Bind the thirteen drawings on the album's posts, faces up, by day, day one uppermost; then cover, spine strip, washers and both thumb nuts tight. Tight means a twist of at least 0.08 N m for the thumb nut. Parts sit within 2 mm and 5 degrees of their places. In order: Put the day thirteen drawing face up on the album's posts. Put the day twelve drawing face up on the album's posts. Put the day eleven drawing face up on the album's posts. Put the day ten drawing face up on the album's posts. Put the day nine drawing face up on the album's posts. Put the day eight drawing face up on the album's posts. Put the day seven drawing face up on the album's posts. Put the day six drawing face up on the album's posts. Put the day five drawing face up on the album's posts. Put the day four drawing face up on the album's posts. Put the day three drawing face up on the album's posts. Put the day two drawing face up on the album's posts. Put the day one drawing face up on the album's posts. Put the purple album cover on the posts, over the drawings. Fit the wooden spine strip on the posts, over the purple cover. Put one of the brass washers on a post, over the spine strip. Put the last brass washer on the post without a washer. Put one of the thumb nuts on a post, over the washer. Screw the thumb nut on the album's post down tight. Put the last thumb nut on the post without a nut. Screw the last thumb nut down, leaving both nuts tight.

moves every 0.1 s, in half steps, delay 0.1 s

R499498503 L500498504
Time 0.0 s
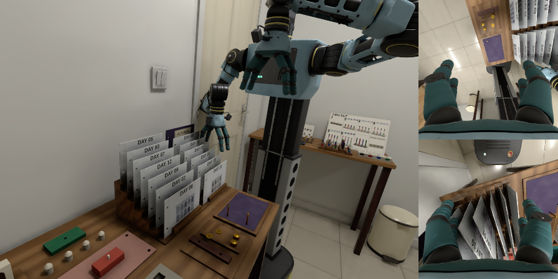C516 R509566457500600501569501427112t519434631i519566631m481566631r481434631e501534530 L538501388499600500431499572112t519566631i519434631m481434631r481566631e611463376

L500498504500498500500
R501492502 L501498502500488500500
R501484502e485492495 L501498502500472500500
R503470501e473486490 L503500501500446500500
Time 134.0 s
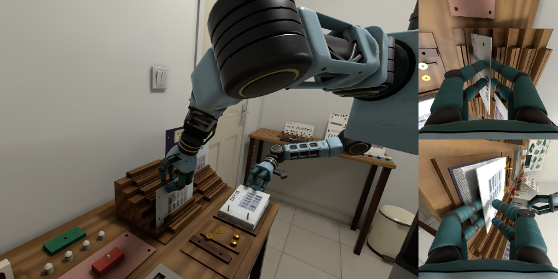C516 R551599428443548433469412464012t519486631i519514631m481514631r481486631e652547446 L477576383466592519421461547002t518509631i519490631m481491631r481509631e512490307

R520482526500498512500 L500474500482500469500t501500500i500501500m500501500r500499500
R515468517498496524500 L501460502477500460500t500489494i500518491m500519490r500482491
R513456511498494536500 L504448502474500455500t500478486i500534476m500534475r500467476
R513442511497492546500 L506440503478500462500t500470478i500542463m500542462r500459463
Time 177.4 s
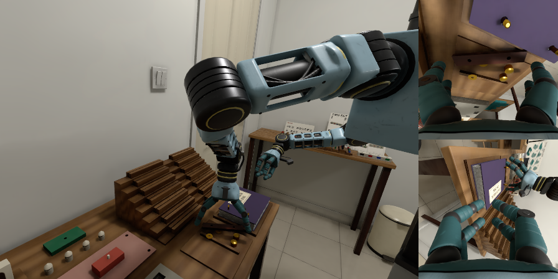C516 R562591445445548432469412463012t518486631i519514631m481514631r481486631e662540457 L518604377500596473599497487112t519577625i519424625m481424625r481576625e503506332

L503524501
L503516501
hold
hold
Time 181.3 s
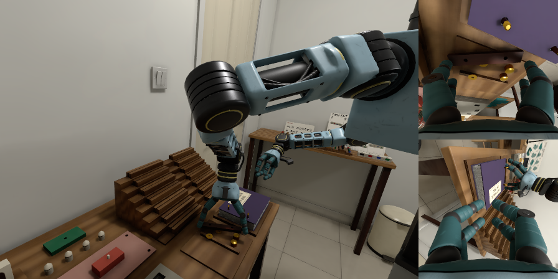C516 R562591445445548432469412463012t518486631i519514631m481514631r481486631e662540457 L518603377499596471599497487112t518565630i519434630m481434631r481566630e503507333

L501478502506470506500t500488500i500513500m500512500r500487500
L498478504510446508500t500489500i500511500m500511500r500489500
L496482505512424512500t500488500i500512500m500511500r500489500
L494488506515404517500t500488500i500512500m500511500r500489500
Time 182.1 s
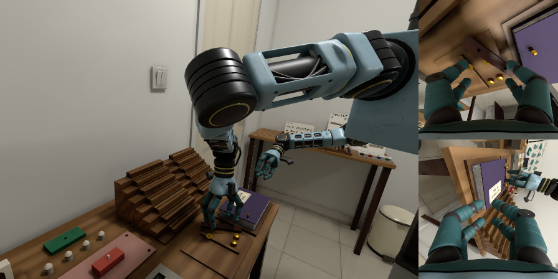C516 R562590445445548432469412463012t518486631i519514631m481514631r481486631e662540457 L516599379504599484581506558058t519536631i519461631m481461631r481540631e504503326

L495502508518382519500t500488500i500512500m500512500r500488500
L497506506517394518500t500495500i500512500m500512500r500488500
L497510506515412514500t500496500i500506500m500506500r500494500
L500512504511436510500t500498500i500505500m500506500r500494500
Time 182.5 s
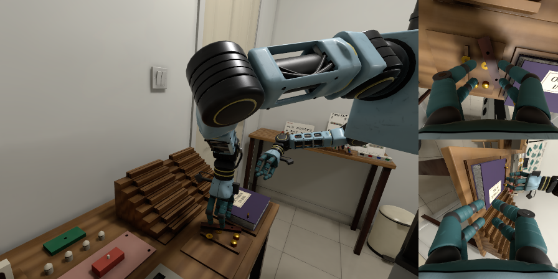C516 R562590445445548432469412463012t518486631i519514631m481514631r481486631e662540457 L515600380499600495532505595033t519524631i519474631m481474632r481527632e505501322

L503514505507460508500t500495499i500505499m500505499r500495499
L504510502505478504500t500491497i500512496m500513496r500487496
Lt500501500i500501500m500501500r500498500
Lt500503501
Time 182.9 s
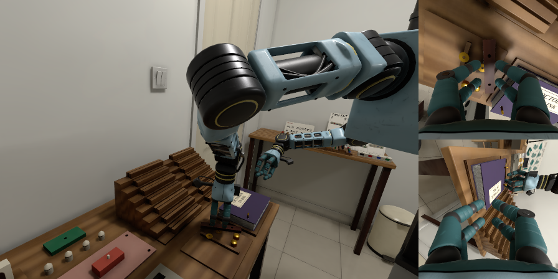C516 R562591445445548432469412463012t518486631i519514631m481514631r481486631e662540457 L515602381496600499510502600019t519518630i519482630m481482630r481519630e505502321

L502500499
hold
Lm500499500
Lr500501500
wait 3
L503500501498500501500
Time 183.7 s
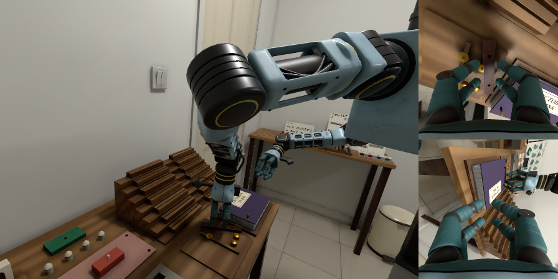C516 R562591445445548432469412463012t518486631i519514631m481514631r481486631e662540457 L515602381496600499509501600027t519522631i519479631m481478631r481522631e505502321

L501506502
L501512502499498503500
L500520500
L500524500
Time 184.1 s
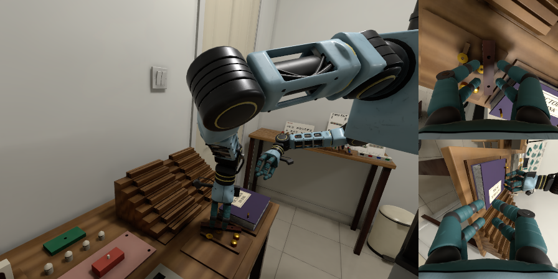C516 R562591445445548432469412463012t518486631i519514631m481514631r481486631e662540457 L515604381495600498508502600027t519522631i519478631m481478631r481522631e505503322

L501522502
L501516502
L501510502
hold
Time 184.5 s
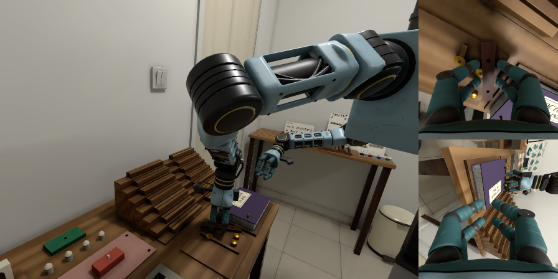C516 R562590445445548432469412463012t518486631i519514631m481514631r481486631e662540457 L515607381495600498508502600027t519522631i519478631m481478631r481522631e505505324

hold
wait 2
L502498499498500501500t500496499i500506499m500505499r500494499
Lt500485495i500521492m500521492r500478492
Lt500474488i500537480m500537480r500463480
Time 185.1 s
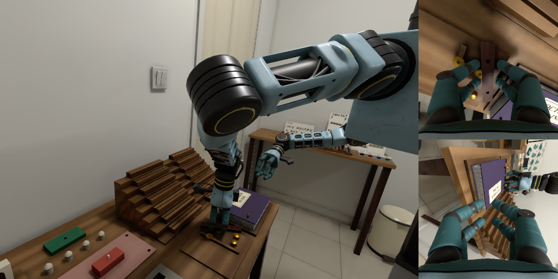C516 R562591445445548432469412463012t518486631i519514631m481514631r481486631e662540457 L515608381495600498508502600026t519522631i519479631m481479631r481521631e505505324

Lt500471484i500541472m500541472r500459471
Lt500480490i500528483m500530482r500471482
Lt500485493i500518491m500520490r500478488
L503502501498500501500t500491496i500506498m500509497r500485493
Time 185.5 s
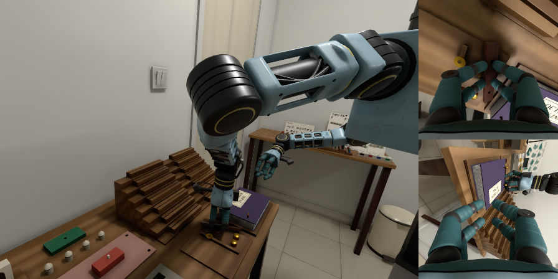C516 R562590445445548432469412463012t518486631i519514631m481514631r481486631e662540457 L514607381495600498508503600007t518515629i519492626m481489627r481513629e505505324

Lt500492497i500503500m500506499r500487494
L502500503t500493497i500503500m500505499r500489495
L503496501
L503486501t500495498m500507498r500492497
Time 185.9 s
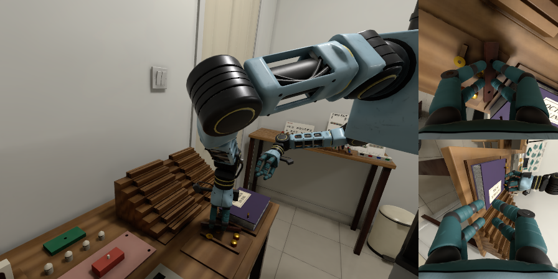C516 R562591445445548432469412463012t518486631i519514631m481514631r481486631e662540457 L515607381495600497508503600009t518514629i519489628m481487629r481513629e505505324

L503478498t500496498i500504498m500506498r500494497
L503474498t500497499i500504499m500505499r500494498
L502476496i500503499m500504499r500495498
L501482497
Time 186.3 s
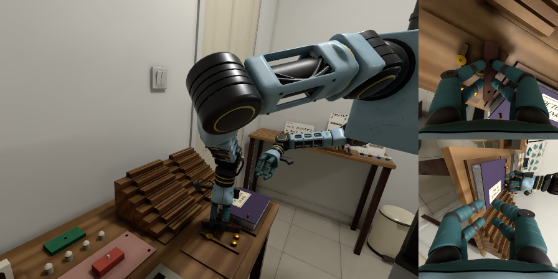C516 R562590445445548432469412463012t518486631i519514631m481514631r481486631e662540457 L515605381495600497508503600010t518514629i519488629m481486629r481513629e505504323

hold
Lt500498499i500503499
Li500502499m500504499r500496498
Lm500503499
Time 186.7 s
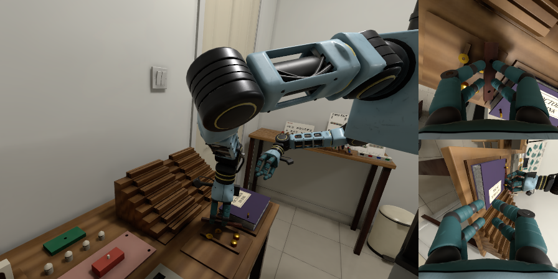C516 R562590445445548432469412463012t518486631i519514631m481514631r481486631e662540457 L514603381495600497508503600010t518514629i519488629m481486629r481513629e505503322

Lm500504499
Lt500497499i500504499m500505498r500494498
Lt500496498i500506498m500507497r500492497
Lm500508497
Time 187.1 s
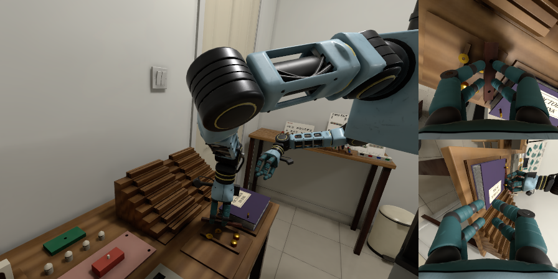C516 R562590445445548432469412463012t518486631i519514631m481514631r481486631e662540457 L514603381495600497508503600010t518514629i519488629m481486629r481513629e505503322

L502494499
L502490499t500495498r500491496
L502478499t500494498i500508497m500509497r500489496
L501470497m500509496r500489495
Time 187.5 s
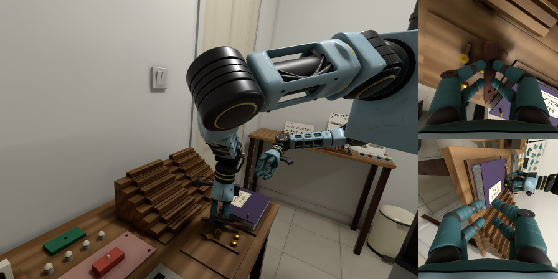C516 R562591445445548432469412463012t518486631i519514631m481514631r481486631e662540457 L514602381495600497508504600010t518514629i519488629m481487629r481513629e505503322

L504460500502502499500
L506458503503504498500m500508497
L516460507507508496500i500507497m500507497
L524468514513514495500t500495498i500506498m500506498r500490496
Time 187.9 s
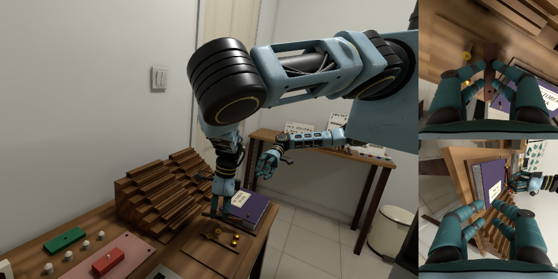C516 R562591445445548432469412463012t518486631i519514631m481514631r481486631e662540457 L515597381495600498509503600010t518514629i519489628m481488629r481513629e506500320

L536478521521522492500i500505498r500491496
L541486527526528489500
L547494533530534487500m500506498
L550498533531536486500t500496499
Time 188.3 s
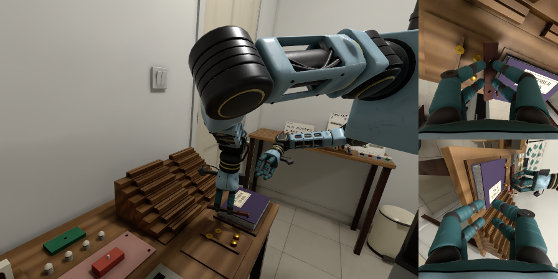C516 R562591445445548432469412463012t518486631i519514631m481514631r481486631e662540457 L519593384499600507518493598010t518514629i519488628m481487629r481513629e506498317

L549500536532536488500
L548500534532536488500
L545500529531532489500i500504499m500505498r500492497
L539500523524526490500i500503499m500504498r500493497
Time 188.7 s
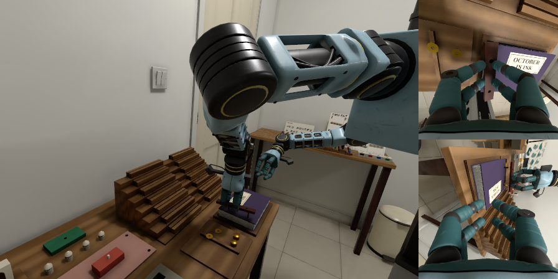C516 R562590445445548432469412463012t518486631i519514631m481514631r481486631e662540457 L526593390508597522536476590010t518514629i519488628m481487629r481513629e507497316

L530500515518518492500t500498499i500502500m500503499r500494498
L521500508m500502499r500495498
L514500504505506497500t500499500i500501500m500502500r500496499
Lm500502500
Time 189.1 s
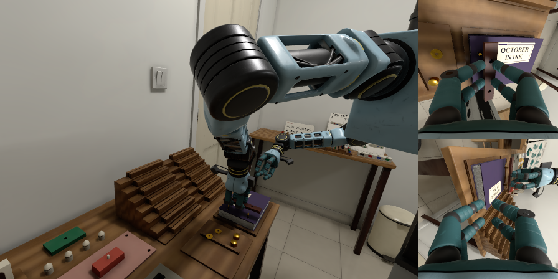C516 R562590445445548432469412463012t518486631i519514631m481514631r481486631e662540457 L531593393516594532544465582010t518514629i519488629m481487629r481513629e507498316

L504500500502502499500
Lt500499500m500502500r500497499
Lt500501500i500499500m500500499r500499499
Lt500502500i500498501m500498500r500501500
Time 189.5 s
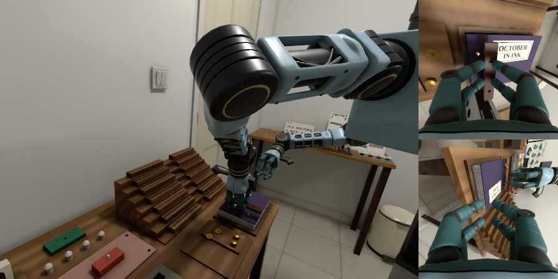C516 R562591445445548432469412463012t518486631i519514631m481514631r481486631e662540457 L532593394517593532545463581011t518514630i519487629m481486630r481513630e507498316

L502498499t500503500i500496501m500497500r500502500
L499498498t500502502i500496502m500497502r500504502
L495500496
L503500501
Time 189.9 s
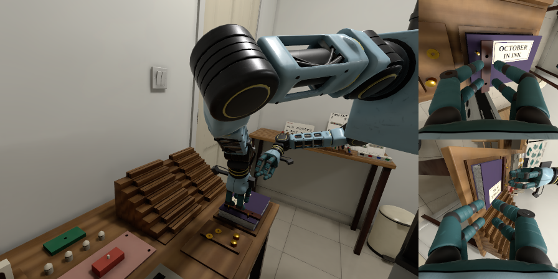C516 R562590445445548432469412463012t518486631i519514631m481514631r481486631e662540457 L532593394517593533545463581016t518517630i519484630m481484630r481515630e507498316

hold
L507498500
L504498500
hold
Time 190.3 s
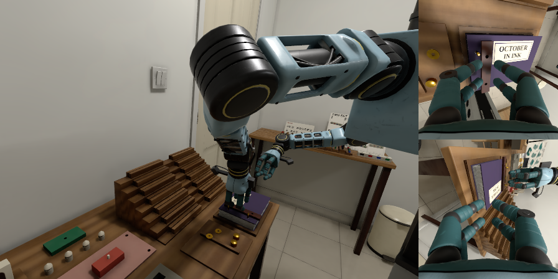C516 R562591445445548432469412463012t518486631i519514631m481514631r481486631e662540457 L532593394517593533545463581018t518517631i519483631m481482631r481517631e507498316

L503498498t500506500i500495500m500495500r500505500
L510498497497500502500
L519498493493502504500
L535498489486502508500
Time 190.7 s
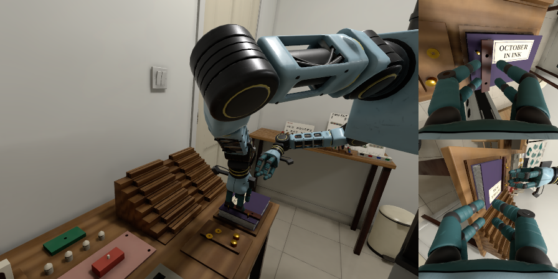C516 R562590445445548432469412463012t518486631i519514631m481514631r481486631e662540457 L532593393517593532545464582027t518522632i519479631m481479631r481521631e507498316

L549498480479502512500
L561502473474504515500
L569504467472504519500
L574504464468504521500
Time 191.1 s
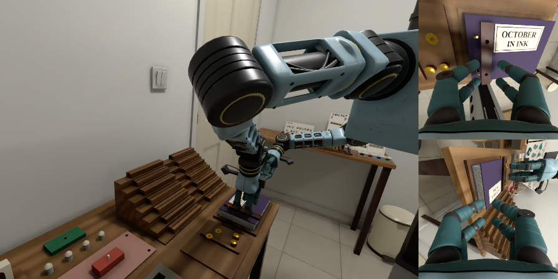C516 R562590445445548432469412463012t518486631i519514631m481514631r481486631e662540457 L539594390512597522549475584029t518523632i519478631m481478631r481522631e506500318

L571502463470504520500
L562502471473502518500
L550506478479502512500
L533512485484502509500
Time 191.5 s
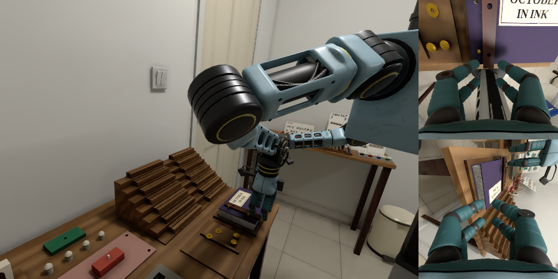C516 R562590445445548432469412463012t518486631i519514631m481514631r481486631e662540457 L549594385502600506552493585029t518523632i519478631m481478631r481522631e506508325

L519514493
L508512498
L505508501
hold
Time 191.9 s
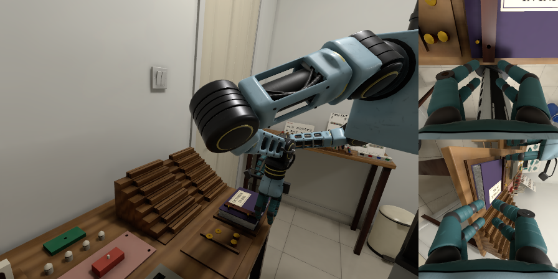C516 R562590445445548432469412463012t518486631i519514631m481514631r481486631e662540457 L552596384499600501552500585029t518523632i519478631m481478631r481522631e506514329

hold
hold
L502498499495500491500
L501498497490500483500
L497502499485500474500
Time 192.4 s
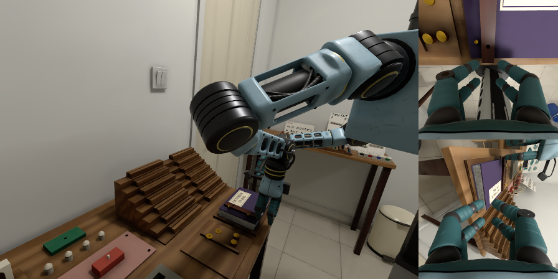C516 R562590445445548432469412463012t518486631i519514631m481514631r481486631e662540457 L552597384500600500553500585029t518523632i519478631m481478631r481522631e506514330

L498506501483500471500
L498510501486500476500
L498510501
L498508501
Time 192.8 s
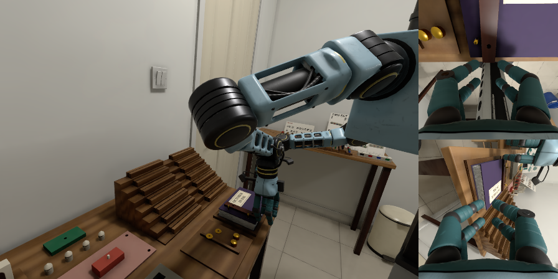C516 R562591445445548432469412463012t518486631i519514631m481514631r481486631e662540457 L552598383514599492553500585029t518523632i519478631m481478631r481522631e506513330

hold
hold
Lt500494500i500505500m500505500r500495500
L502500499t500495498i500506498m500506498r500494498
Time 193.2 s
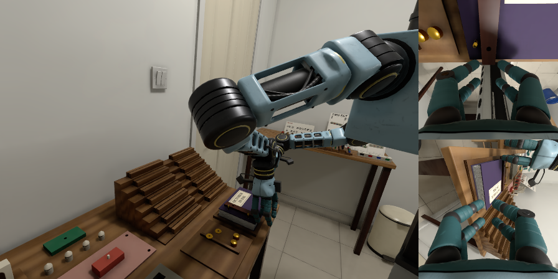C516 R562590445445548432469412463012t518486631i519514631m481514631r481486631e662540457 L552599384517598491552499585029t518523632i519478631m481478631r481522631e506513331

Li500506498m500507498r500494498
Lt500496498i500506498m500506498r500494498
Lt500497500
L503500498r500497500
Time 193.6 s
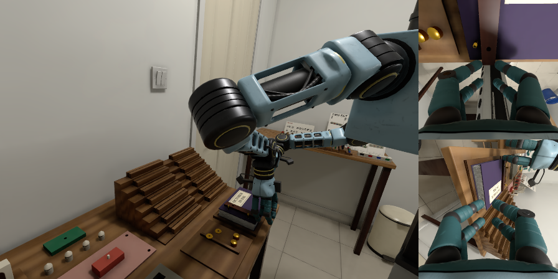C516 R562591445445548432469412463012t518486631i519514631m481514631r481486631e662540457 L552599384516598491552499585019t518518630i519483630m481484630r481516630e506513331

Lm500501500
Lm500501500
L502500499
hold
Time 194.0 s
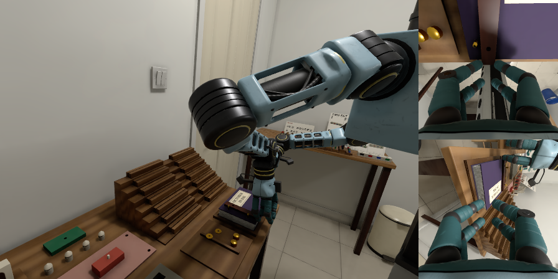C516 R562590445445548432469412463012t518486631i519514631m481514631r481486631e662540457 L552599384516598491553499585018t518517631i519483630m481486629r481513630e506513331

hold
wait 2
L507500496
L511500491
L521500485
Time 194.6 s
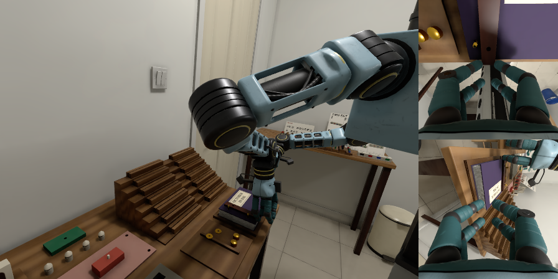C516 R562590445445548432469412463012t518486631i519514631m481514631r481486631e662540457 L552599384516598491553499585018t518517631i519483630m481487629r481513630e506513331

L533500481
L540500477
L543500475499500498500
L540500477t500498500i500503500m500501500r500499500
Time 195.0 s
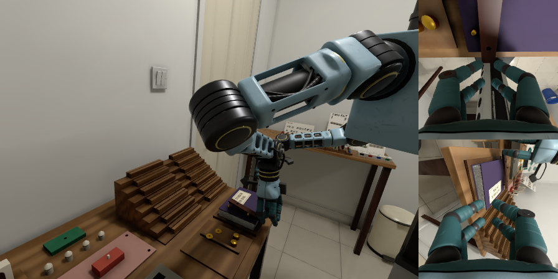C516 R562590445445548432469412463012t518486631i519514631m481514631r481486631e662540457 L556599381516598491553499585015t518516630i519485630m481487629r481513630e506514330

L536500479t500507501i500491502m500490502r500510502
L528500484
L518500487r500509501
Lt500503500i500496500
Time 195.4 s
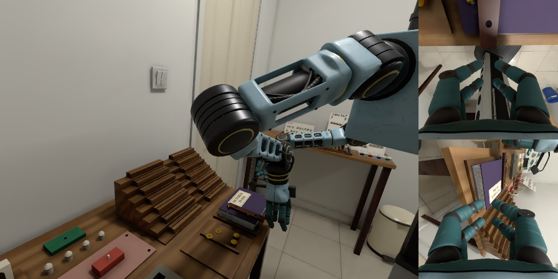C516 R562590445445548432469412463012t518486631i519514631m481514631r481486631e662540457 L561599378517598490552499585023t518520631i519481631m481481631r481519631e507515330

hold
L502500499
L500500500501500502500
L496500505503500505500
L489500509506500510500
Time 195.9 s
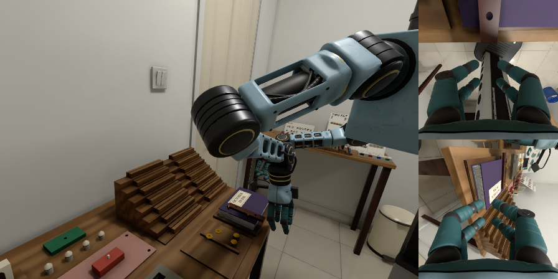C516 R562590445445548432469412463012t518486631i519514631m481514631r481486631e662540457 L562599377517598490552499585030t518523631i519477631m481477631r481523631e507516330

L480502514509500516500
L473502518512498521500
L470504520513500522500e497498506
L470506520514500520500
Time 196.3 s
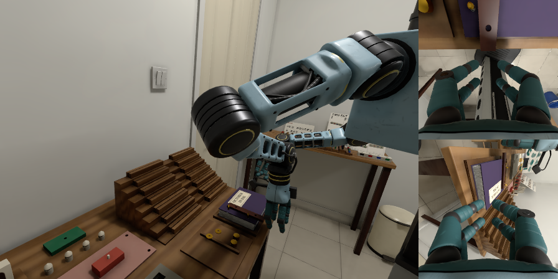C516 R562590445445548432469412463012t518486631i519514631m481514631r481486631e662540457 L559599379510599494552499585030t518523631i519477631m481477631r481523631e507516330

L477506516512500516500
L484504512507500512500
L491502505505500509500
L497500502
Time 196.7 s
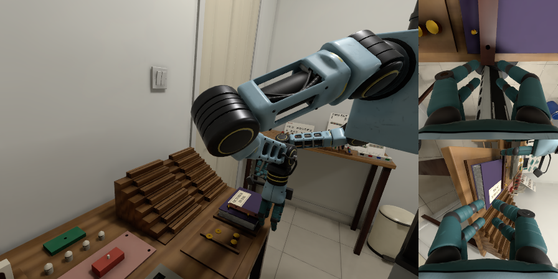C516 R562591445445548432469412463012t518486631i519514631m481514631r481486631e662540457 L555600382501600500552499585030t518523631i519477631m481477631r481523631e507516330

hold
hold
hold
Lt500495500i500505500m500505500r500495500
hold
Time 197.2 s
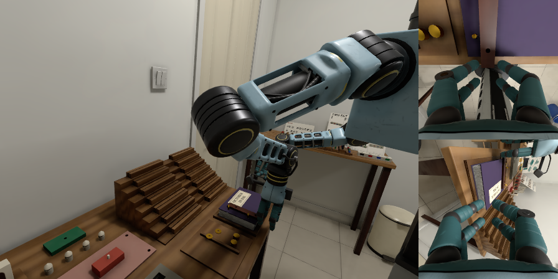C516 R562590445445548432469412463012t518486631i519514631m481514631r481486631e662540457 L554600383499600502552499585030t518523631i519477631m481477631r481523631e507516331

Lt500495500m500506500r500495500
Lt500498499m500503499
Lt500495499i500508498m500508498r500492498
Lt500492497i500513495m500513495r500488495
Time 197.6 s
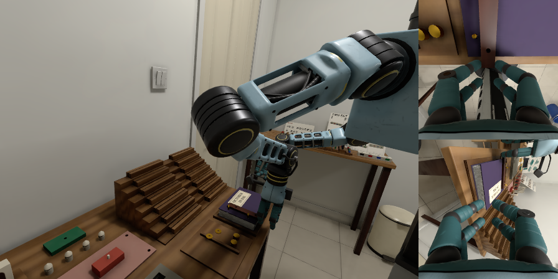C516 R562590445445548432469412463012t518486631i519514631m481514631r481486631e662540457 L554600383499600502552499585021t518518631i519481631m481482631r481518631e507516331

Lt500491497i500515495m500514495r500486495
Lt500490497
Lt500492498i500512496m500503499r500496499
Lt500494498i500509497m500499500r500501500
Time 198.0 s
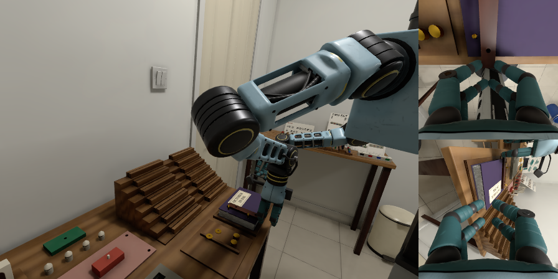C516 R562590445445548432469412463012t518486631i519514631m481514631r481486631e662540457 L554600383499600502552499585017t518516630i519483631m481494627r481507627e507516331

Lt500496499i500507498m500497502r500503502
Lt500497499i500505498m500496502r500505502
L503500498t500498499i500504499m500495502r500505502
L507500496i500503499m500495501r500505501
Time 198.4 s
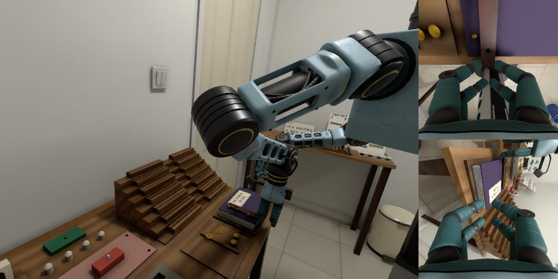C516 R562590445445548432469412463012t518486631i519514631m481514631r481486631e662540457 L554600383499600502552499585018t518517631i519482631m481491629r481510629e507516331

L512500493t500498500m500496501r500504501
L521500488i500504499m500498501r500502501
L527500482t500495499i500508498m500503499r500497499
L532498479t500494498i500509497m500505498r500495498
